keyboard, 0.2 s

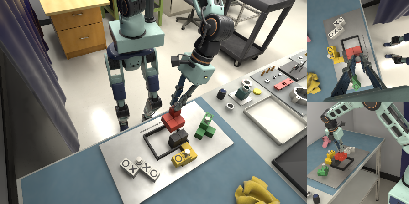R 108 499 415, -26 95 -16, -50 1 87, 17. Camera 1546, 3 77 64, 100 -4 0

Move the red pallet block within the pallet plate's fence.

> a1 f6 s1 x17
